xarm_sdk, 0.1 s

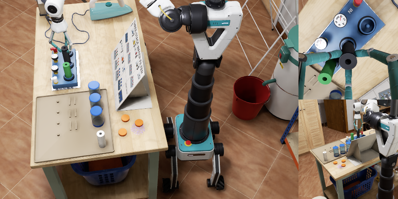R -148 -749 1019, 0 0 -100, -33 94 0, 30, tips 0 -21 199, 18 10 199, -19 12 199. Base. Camera 1321 -378 2414, -62 4 -78, 5 100 1
arm.set_servo_cartesian([-147.5, -748.8, 1018.6, -180.0, 0.1, -160.4])
arm.set_gripper_position(145)
arm.move_thumb(0.0, -21.1, 198.9)
arm.move_index(17.7, 10.4, 198.9)
arm.move_middle(-19.0, 11.6, 199.1)
base.move(0.0, 0.0, 0.0)

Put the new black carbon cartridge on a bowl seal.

arm.set_servo_cartesian([-145.3, -748.7, 1019.1, -180.0, 0.1, -160.4])
arm.set_gripper_position(72)
arm.move_thumb(0.0, -11.4, 196.1)
arm.move_index(4.8, 2.6, 194.2)
arm.move_middle(-5.4, 3.6, 194.4)
base.move(0.1, -0.1, 0.0)
